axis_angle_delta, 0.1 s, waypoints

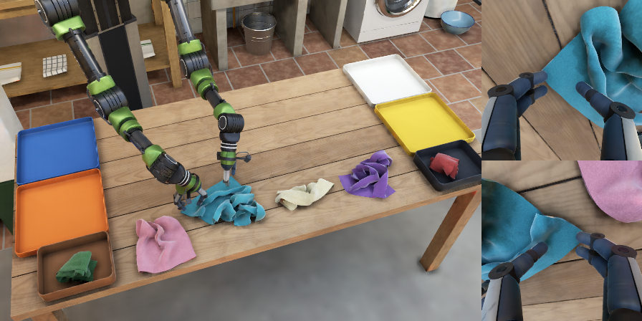R 716 -143 47, 0 0 -100, -46 -89 0, 40, tips 0 -29 145, 12 28 146, -12 28 147. L 699 46 46, 0 0 -100, 67 -74 0, 40, tips 0 29 145, 12 -28 147, -12 -28 147. Base. Camera 1617 -609 1393, -53 41 -74, 62 79 0

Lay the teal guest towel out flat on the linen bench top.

right position: -0.1 0.1 -2.9; rotation: -0.03 0.06 1.00 0.7; gripper: 4.0; thumb: 0.0 0.0 0.1; index: 0.0 -0.1 0.0; middle: 0.0 0.0 0.0
left position: 0.0 -0.1 -2.7; rotation: -0.32 -0.39 0.86 0.9; gripper: 4.1; thumb: 0.0 -0.1 0.0; index: 0.0 0.0 -0.1; middle: 0.0 0.0 0.0
base: 0.0 0.0 0.0
